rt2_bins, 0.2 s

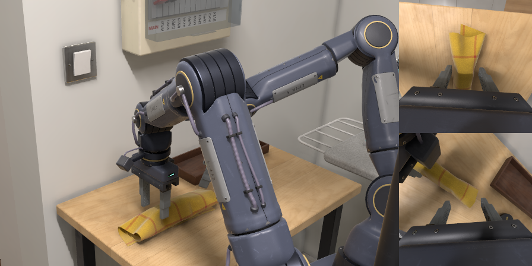R 450 -30 117, 38 0 -93, 61 -75 25, 66. L 484 99 57, 0 0 -100, 100 -1 0, 58. Base. Camera -320 760 722, 65 -64 -42, -69 -72 4

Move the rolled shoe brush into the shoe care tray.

0 130 129 128 140 134 101 103 127 128 140 128 128 128 121 128 128 128
